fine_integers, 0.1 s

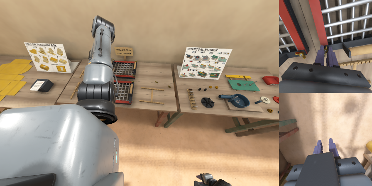R 554 -130 771, 0 -1 -100, 0 -100 1, 24. L -114 712 879, 0 0 -100, -53 -85 0, 13. Base. Head 85 58. Camera 166 69 1605, 5 53 -85, 100 -9 0
55437,-13021,77084,31362,13,41,2385,-11369,71178,87851,-30170,8637,13,1325,0,0,0,14821,10114

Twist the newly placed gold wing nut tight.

55427,-12993,77079,31366,13,39,2385,-11370,71178,87951,-27453,15202,1,0,1,-5,-3,14811,10115
